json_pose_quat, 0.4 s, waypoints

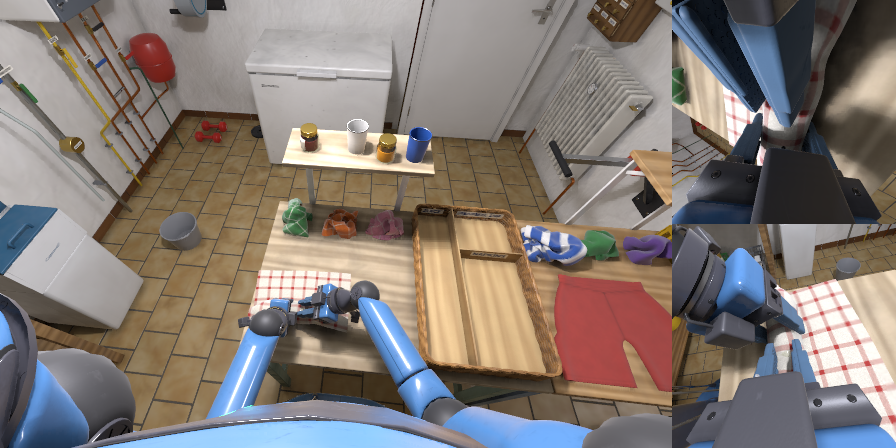R 394 135 71, 0 77 -64, 100 0 1, 23. L 392 188 33, 46 0 -89, -89 0 -46, 55. Base. Head 6 54. Camera 102 7 918, 58 6 -81, 10 -99 0
{"right": {"position": [0.394, 0.135, 0.071], "rotation": [0.297, -0.640, -0.642, -0.300], "gripper": 0.023}, "left": {"position": [0.392, 0.188, 0.033], "rotation": [0.166, -0.687, 0.687, -0.167], "gripper": 0.055}, "base": [0.000, 0.000, 0.000], "head": [0.100, 0.946]}

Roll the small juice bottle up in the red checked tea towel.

{"right": {"position": [0.393, 0.134, 0.076], "rotation": [0.298, -0.640, -0.642, -0.299]}, "left": {"position": [0.392, 0.188, 0.032], "rotation": [0.166, -0.688, 0.686, -0.168], "gripper": 0.049}}
